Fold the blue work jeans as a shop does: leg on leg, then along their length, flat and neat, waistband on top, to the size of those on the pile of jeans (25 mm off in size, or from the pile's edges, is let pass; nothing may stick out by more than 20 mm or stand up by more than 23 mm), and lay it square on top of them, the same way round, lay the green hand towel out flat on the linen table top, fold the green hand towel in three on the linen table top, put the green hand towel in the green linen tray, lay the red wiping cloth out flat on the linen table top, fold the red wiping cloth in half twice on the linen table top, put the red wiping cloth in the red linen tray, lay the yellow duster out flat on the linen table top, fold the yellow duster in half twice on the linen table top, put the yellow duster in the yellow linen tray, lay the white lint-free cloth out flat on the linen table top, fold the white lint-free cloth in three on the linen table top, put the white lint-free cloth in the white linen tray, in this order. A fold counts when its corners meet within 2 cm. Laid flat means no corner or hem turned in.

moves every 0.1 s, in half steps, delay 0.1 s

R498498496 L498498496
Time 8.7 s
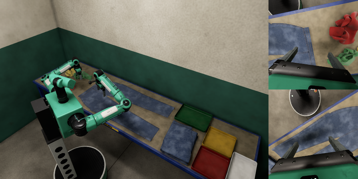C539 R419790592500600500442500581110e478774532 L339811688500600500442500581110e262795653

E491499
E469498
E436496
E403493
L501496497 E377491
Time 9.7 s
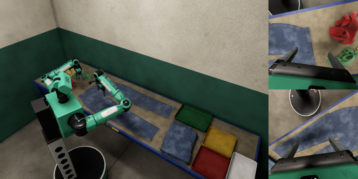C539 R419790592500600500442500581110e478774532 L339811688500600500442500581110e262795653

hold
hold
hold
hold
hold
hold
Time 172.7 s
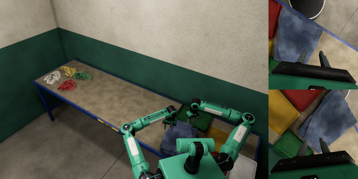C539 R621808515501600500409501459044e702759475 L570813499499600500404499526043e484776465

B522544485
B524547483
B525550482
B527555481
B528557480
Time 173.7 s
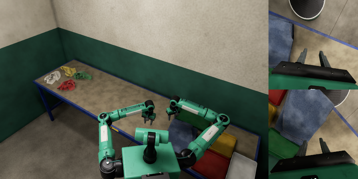C539 R578808525501600500404501472044e654759473 L526813516499600500408499540043e437776494

B533567477
B534567476
B533565477
B533565477
B532564477
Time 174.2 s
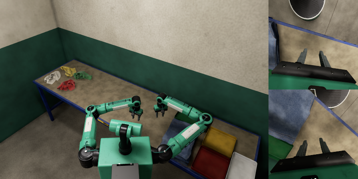C539 R553808533501600500402501481044e624759474 L499813529499600500412499548043e410776515

B532563478
B530560479
B529558479
R499498498 B527555481
B526552482
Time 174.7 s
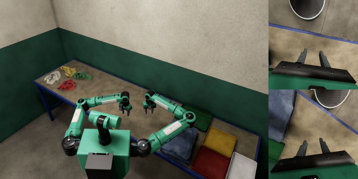C539 R530808543501600500401501489044e597760478 L476813543499600500417499555043e386776536

B524548483
B523545484
B520540486
B518536487
B516532489
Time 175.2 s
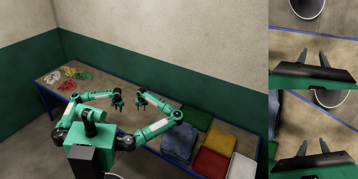C539 R513808552501600500400501495044e576760483 L460813556499600500420499560043e369776554

B513527491
B510522492
B508516494
B506511496
B503506498
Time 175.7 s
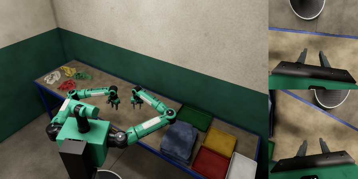C539 R504808557501600500400501499044e564760486 L451813562499600500422500563043e360776564

B501503499
B502504498
B505510496
B508516494
B510521493
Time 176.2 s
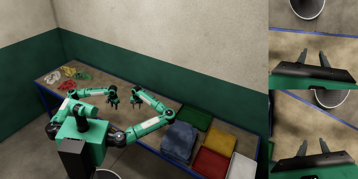C539 R503808558500600500400500500044e562760487 L450813564499600500423499564043e358776567

B513526491
B515531489
B517535487
B520540486
B522544484
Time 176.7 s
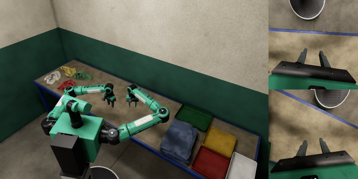C539 R493808564501600500400501503044e550759491 L440813572499600500425499566043e349776578

B524547483
B526551482
B528555480
B529558479
B531561479
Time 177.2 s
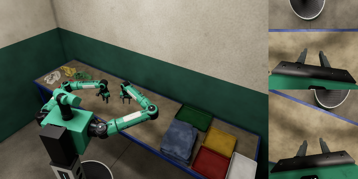C539 R478808576501600500400501510044e529759499 L425813587499600500430499571043e335776599

B532563478
B532563477
B533564477
B533565476
B534567476
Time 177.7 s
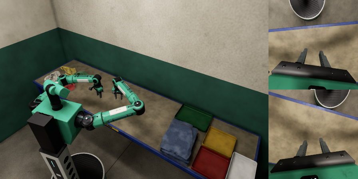C539 R458808592501600499402501518044e503760511 L407813608499600500436499577043e318776628

B534566476
B533565477
B533565477
B532563477
B531562478
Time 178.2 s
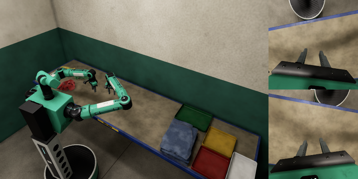C539 R440808611501600499404501527044e477760527 L390813632499600500443499582043e303776659

B530560479
B529557479
B527553481
B526551482
B524547483
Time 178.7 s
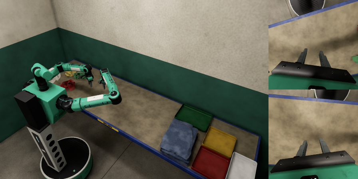C539 R425808629501600499406501534044e455760542 L377813654499600500450499586043e293776688

B522543484
B519539486
B517534488
B515530490
B512525491
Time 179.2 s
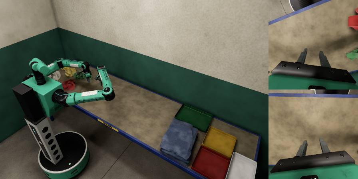C539 R415808643501600499408501540044e441760554 L369813670499600500455499589043e286776708

B509519493
B507514495
B504509497
hold
hold
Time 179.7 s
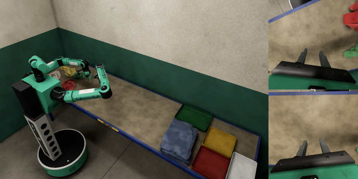C539 R411808649500600499409501542044e434760559 L365813677499600500457499590043e284775717

hold
hold
hold
hold
hold
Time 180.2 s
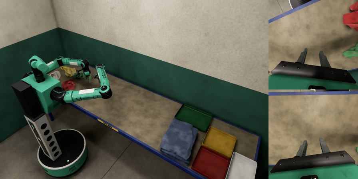C539 R411808649500600499409501542044e434760559 L365813676499600500457499590043e284776717

hold
R494500498 L475498510500498500500e474478515
R491502498 L452500525500494500504e451470526
R487502499500502500500 L432500536500492500500
R486502498 L419502541500490500500
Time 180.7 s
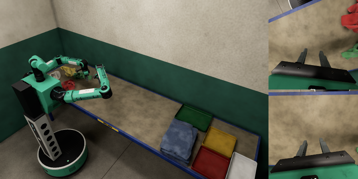C539 R410809648500600499409501542044e434760559 L361813679499600501455499589043e278772720

R486502498500504500500 L411500544500488500497
R486504498 L409502543500488500500
R487504497500502500500 L412502543500490500500
R487504497500502500505 L412502543500490500500e407504522
R487504497 L414502544499490502500e405504518
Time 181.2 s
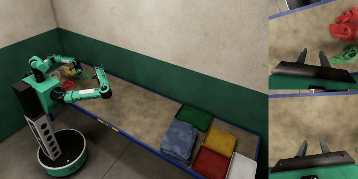C539 R407810648500600499410500544044e434761560 L338814691500600501447499585044e255774729

R487504497500502500496 L412500546499490502500e404508512
R484504497 L411502544500488500500e403506505
R484506497500502500500e500508506 L411504544500488500505e401506501
R487502497500504500500 L414500544500490500500
R487502497 L412498543500490500500
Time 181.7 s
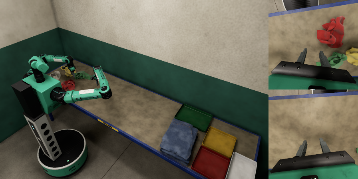C539 R404812647500600499411500546045e435761560 L315815703500600500438500579049e228776732

R486506495500502500500 L412504540500490503500
R487504497500502500505 L414500544502490501500
R489504498500502500500 L414500544500488500500
R487504497500502500500 L414502541500488500503
R487504497500502500497 L415504543500490500500
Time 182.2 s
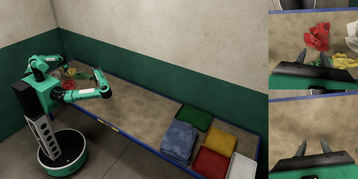C539 R401814647500600499412500548050e435761560 L292816715500600500431500572049e201777727

R488504495500502500500 L415502543500490500500
R488504495500502500500 L415500543499488502496
R488506495 L412500543500488503500
R489506498501502498500 L414500544502490501500
R489504498501504498500 L415502543500490500500
